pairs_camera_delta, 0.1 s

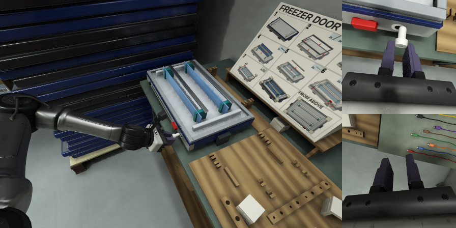R 331 306 48, 27 41 87, 72 52 -46, 25. L -6 101 667, 74 14 66, 41 68 -61, 18. Base. Head 44 48. Camera 623, 0 -67 -74

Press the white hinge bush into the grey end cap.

R: position x=+0 y=+0 z=+0 | L: position x=+1 y=-1 z=+6 rotation rx=+0.3 ry=+0.2 rz=+0.1 grip=-18 | base forward=+0 left=+0 turn_left=+0.0 | head pan=-0.1 tilt=+0.0
